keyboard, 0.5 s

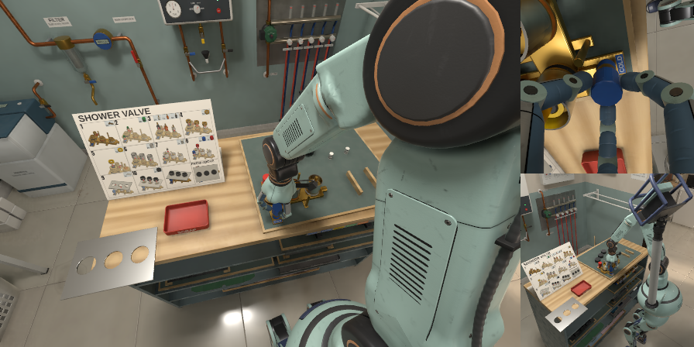R 51 589 333, 0 100 -1, -50 -1 -87, 31, tips 0 -25 146, 20 12 147, -19 12 146. Base. Head -17 52. Camera 669, 0 78 62, 100 0 0

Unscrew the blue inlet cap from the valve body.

> r13 z8 index 3 1 0 middle -3 1 0
